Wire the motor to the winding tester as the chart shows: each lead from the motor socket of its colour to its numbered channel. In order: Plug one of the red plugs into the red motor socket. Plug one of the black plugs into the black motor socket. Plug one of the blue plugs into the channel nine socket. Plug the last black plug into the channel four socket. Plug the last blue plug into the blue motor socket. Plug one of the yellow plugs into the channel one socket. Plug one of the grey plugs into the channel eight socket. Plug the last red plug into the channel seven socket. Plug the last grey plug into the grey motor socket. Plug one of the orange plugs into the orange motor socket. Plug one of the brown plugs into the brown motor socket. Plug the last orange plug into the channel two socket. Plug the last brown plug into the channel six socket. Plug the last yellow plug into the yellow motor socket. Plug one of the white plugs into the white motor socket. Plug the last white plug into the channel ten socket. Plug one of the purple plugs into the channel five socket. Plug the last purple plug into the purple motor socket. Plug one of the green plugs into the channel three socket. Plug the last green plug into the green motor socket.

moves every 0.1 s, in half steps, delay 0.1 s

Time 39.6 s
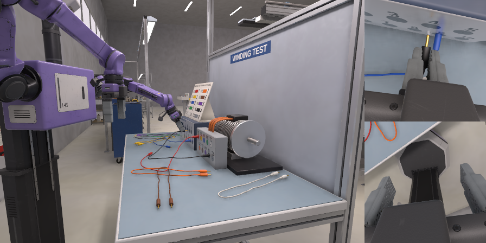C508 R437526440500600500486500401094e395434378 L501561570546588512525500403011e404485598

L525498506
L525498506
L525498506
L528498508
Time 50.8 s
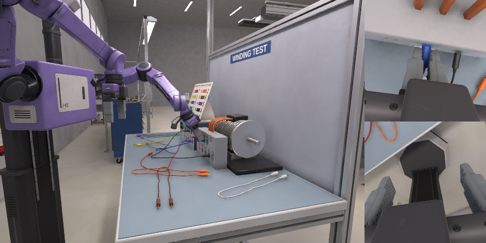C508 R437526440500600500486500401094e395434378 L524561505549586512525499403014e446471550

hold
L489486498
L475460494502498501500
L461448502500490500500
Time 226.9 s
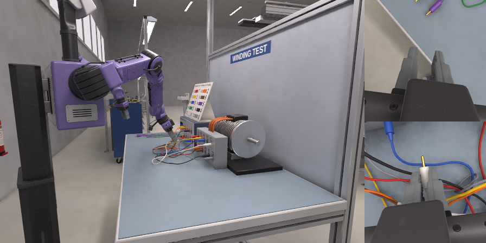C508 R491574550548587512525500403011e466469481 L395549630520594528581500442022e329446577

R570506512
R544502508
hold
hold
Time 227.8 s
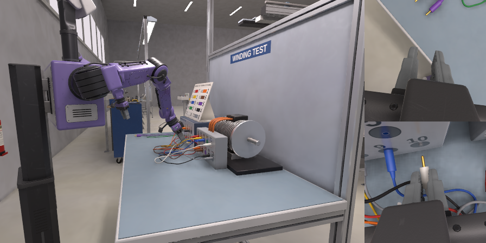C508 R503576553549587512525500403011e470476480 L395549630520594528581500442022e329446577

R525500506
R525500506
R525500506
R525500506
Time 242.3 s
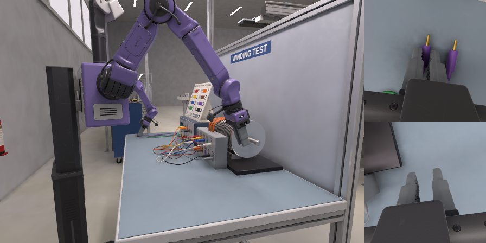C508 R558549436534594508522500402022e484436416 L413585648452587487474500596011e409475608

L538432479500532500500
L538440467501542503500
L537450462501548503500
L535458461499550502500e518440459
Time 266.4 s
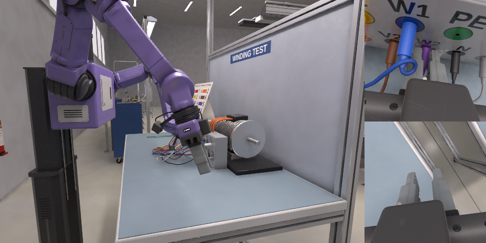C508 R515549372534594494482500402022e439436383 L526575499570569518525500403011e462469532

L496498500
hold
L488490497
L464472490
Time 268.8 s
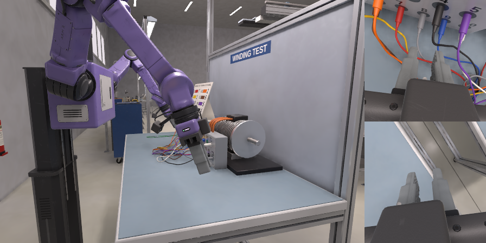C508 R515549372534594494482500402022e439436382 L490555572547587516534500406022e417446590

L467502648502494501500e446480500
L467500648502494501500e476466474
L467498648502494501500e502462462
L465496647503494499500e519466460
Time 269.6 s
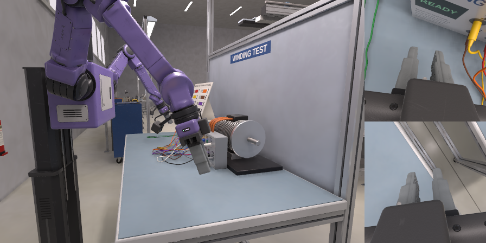C508 R515549372534594494482500402022e439436383 L478556620546587519539500408022e411439585

L479498644503494499500
L495496644502494501500
L526496635502494501500
L563494620500494500500
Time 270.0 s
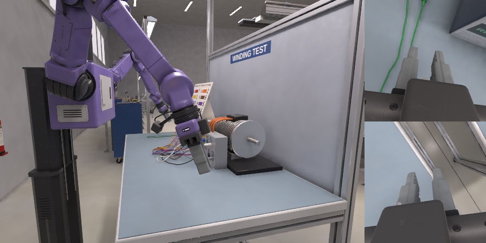C508 R515549372534594494482500402022e439436383 L475555644545587521542500409022e421443585

L595506599
L611524579500494500500
L605554558
L582582542
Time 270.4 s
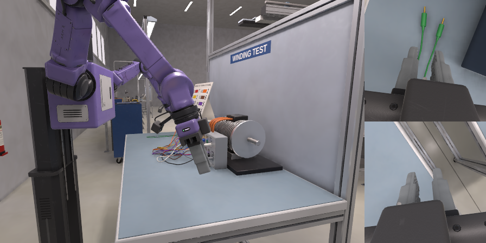C508 R515549372534594494482500402022e439436383 L490557661544587521544500410022e434457588

L553592527
L532582517
L515558509
hold
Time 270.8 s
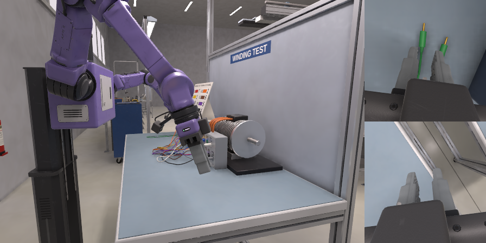C508 R515549373534594494482500402022e439436383 L499571666544587522545500411022e441476592

L503512499
hold
hold
hold
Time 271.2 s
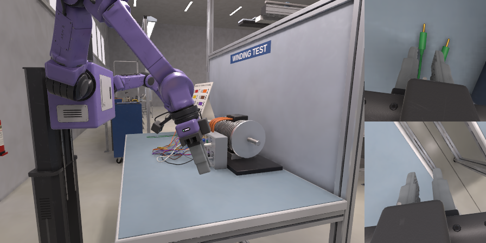C508 R515549372534594494482500402022e439436383 L499573666544587522545500411022e441479593

L508520507501494498500
L516536512501490498500
L522552518500488500500
L525556517500490500500
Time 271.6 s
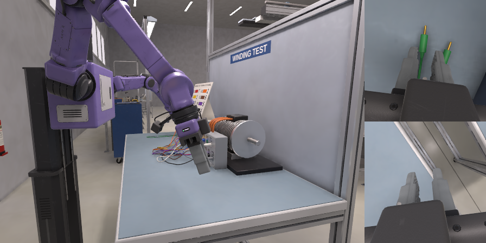C508 R515549372534594494482500402022e439436383 L501577667544587524548500412022e442482593

L521550515
L517538510
L510520506
hold
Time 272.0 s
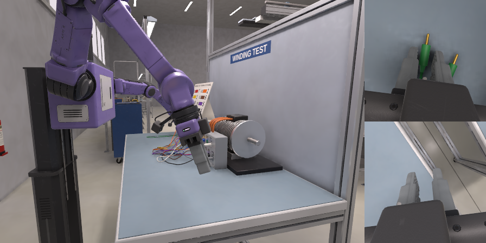C508 R515549373534594494482500402022e439436383 L504585669543587525551500414022e442496593

hold
hold
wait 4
L497500501
hold
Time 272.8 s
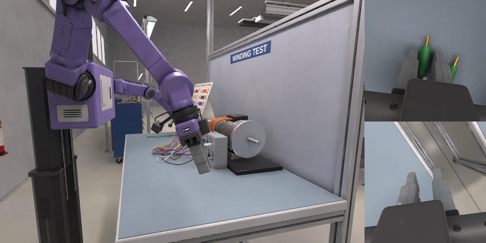C508 R515549372534594494482500402022e439436383 L505586670543587525551500414022e442498593

hold
hold
L500500500500500500478
hold
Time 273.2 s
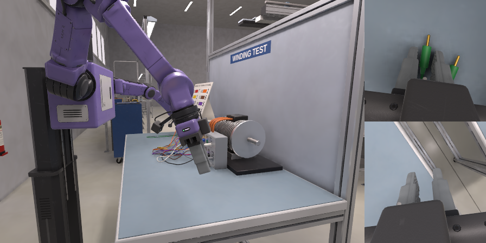C508 R515549372534594494482500402022e439436383 L504586670543587525551500414019e442498593

hold
hold
L498494499
L488468493
L476438486500502500500e505400491
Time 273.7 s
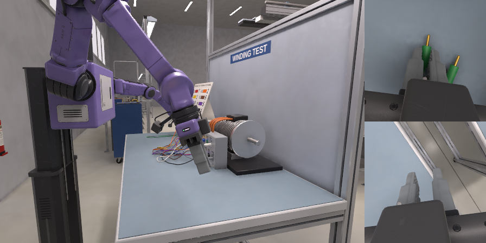C508 R515549372534594494482500402022e439436383 L504585670543587525551500414011e442498593

L457408474500504500500e497360489
L440394464502506501500
L425388457499508502500
L416392454499510502500
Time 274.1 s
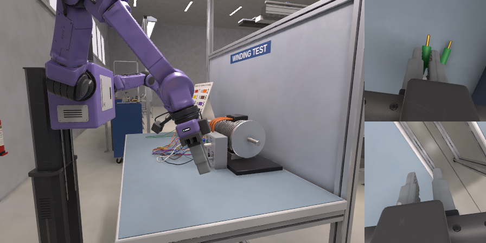C508 R515549372534594494482500402022e439436383 L498571666544586525549500413011e442478592

L404408450499510502500
L397430438499512502500
L402458418499512502500e418398481
L417480397499512502500e421416480
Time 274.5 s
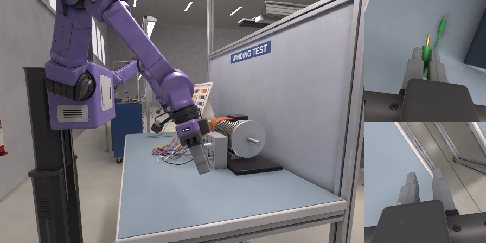C508 R515549372534594494482500402022e439436383 L482556657545586523544501410011e430454589

L453494376499512502500e436432475
L488498365499512502500e448446474
L516500358499512502500e461458476
L528498356499510502500e465468481
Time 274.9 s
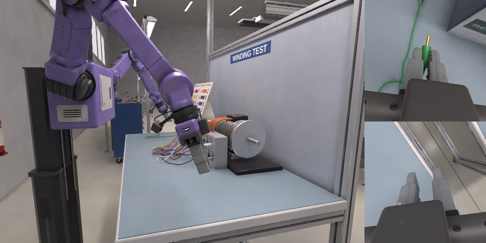C508 R515549372534594494482500402022e439436383 L475554637547586520538501408011e418442586

L533498356499510502500e466478491
L533498356498510499500e464488502
L534498357498510499500e467500513
L534498357498510499500e475508518
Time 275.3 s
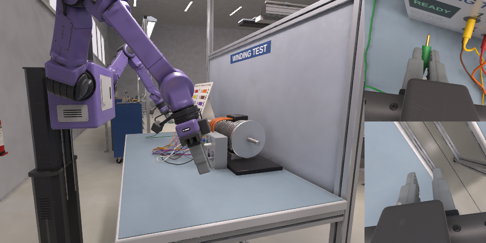C508 R515549372534594494482500402022e439436383 L480554613547587517533501406011e412438584

L534498357500510500500e490512517
L535502360500512500500e510516515
L546514381500510500500e535528516
L554528406500508500500
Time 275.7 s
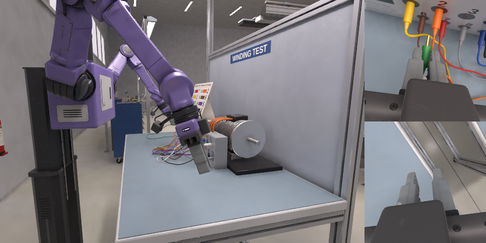C508 R515549372534594494482500402022e439436383 L487554589548586515527501404011e410439586

L555536444
L548536478
L530526497
hold
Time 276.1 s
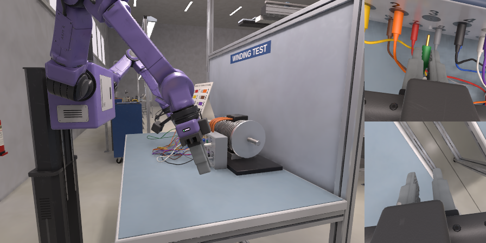C508 R515549372534594494482500402022e439436383 L495560580548587514525501403011e419445588

L503502502498500499500
hold
hold
hold
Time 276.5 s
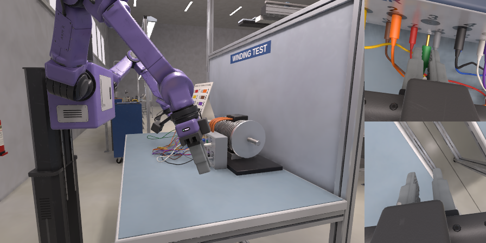C508 R515549372534594494482500402022e439436383 L496561580549586513525500403011e420447589

L508502502
L516502505
L522500506
L525498506
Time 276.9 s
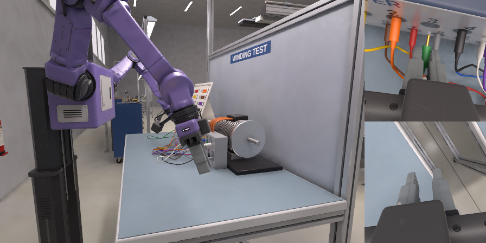C508 R515549372534594494482500402022e439436383 L498561581548587513525500403011e421447589

L525500506
L526500507
L526500507
L526498507
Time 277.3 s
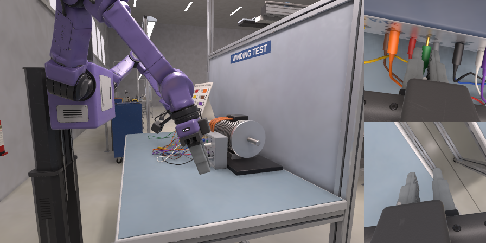C508 R515549372534594494482500402022e439436383 L502561582548587513525500403011e425447587

L529500506
L528498508
L526500507
hold
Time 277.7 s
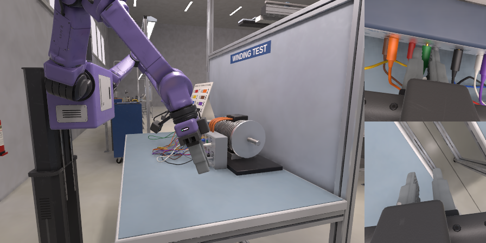C508 R514548372534594494482500402022e439436383 L504561582547587513525500403011e428446583

hold
hold
L506500501e486508520
L496500500
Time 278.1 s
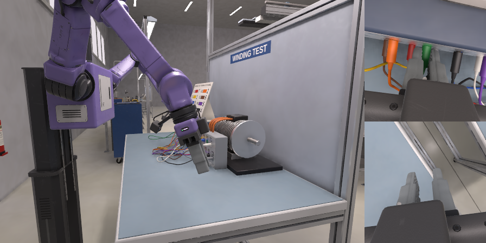C508 R514548372534594494482500402022e439436383 L504561582547587513525500403011e429446583

L494500499
hold
hold
L494498499
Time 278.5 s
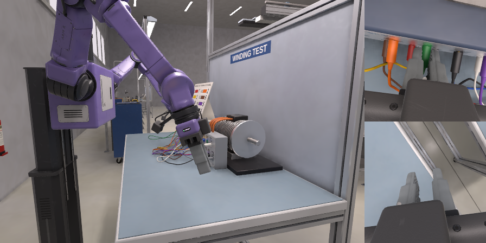C508 R515549372534594494482500402022e439436382 L504561582549586513525500403011e426447586

R500500500
hold
hold
L494498499499500502511
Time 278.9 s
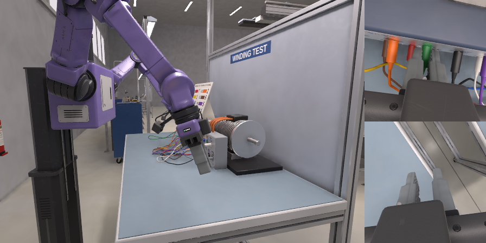C508 R515549373534594494482500402022e439436383 L504561582549586513525500403011e426447586

hold
hold
R498500499 L501500498
L498488496
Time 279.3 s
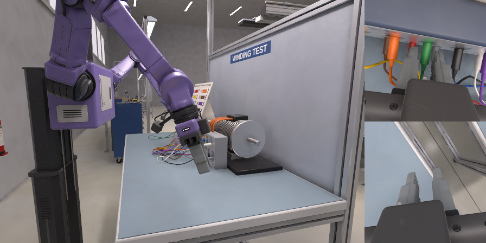C508 R515549373534594494482500402022e439436383 L503561582548587512525500403022e426447586

L486466492
L484454476
L492462451
L509486438
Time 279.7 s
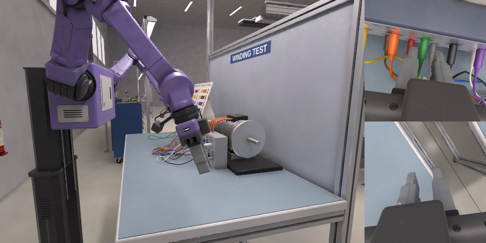C508 R515549373534594494482500402022e439436383 L502556580548587512525500403022e424443583

L523512442
L528530461
L526540480
L517536494
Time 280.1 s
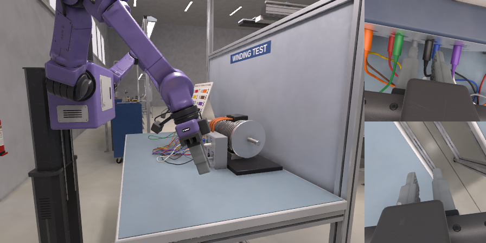C508 R515549372534594494482500402022e439436383 L505557571548587513525500403022e428443579

hold
hold
hold
hold
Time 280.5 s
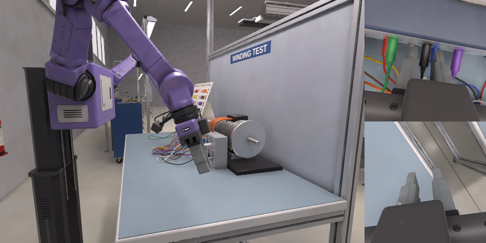C508 R515549372534594494482500402022e439436383 L507561571548587512525500403022e432447581

L500500500501500498478
hold
hold
hold
L502500501
